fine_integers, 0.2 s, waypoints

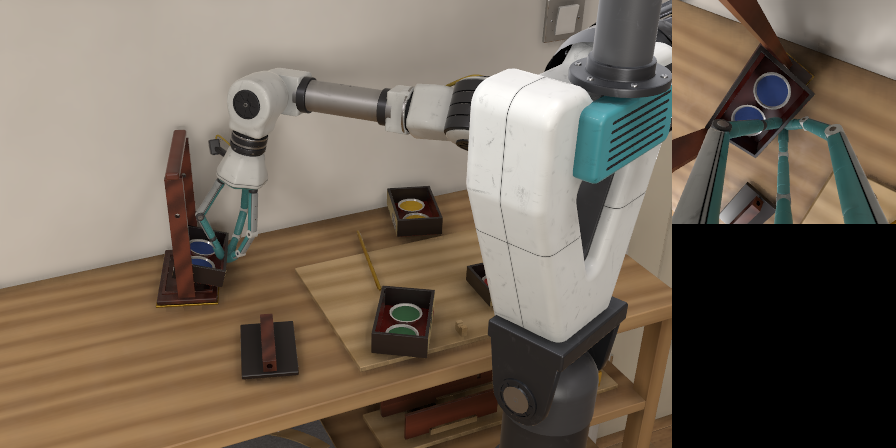R 698 -94 45, 14 19 -97, -51 -83 -23, 0, tips 0 -9 197, 1 3 199, -5 2 199. Base. Camera -393 725 878, 61 -61 -50, -71 -70 -1
69762,-9435,4453,-28056,7982,-1210,0,0,-860,19687,115,291,19897,-473,164,19894,0,0,0

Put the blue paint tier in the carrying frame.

70968,-8142,4607,-28037,7976,-1235,7669,0,2883,17746,-4663,-2714,16145,4463,-2541,16250,8,-14,4
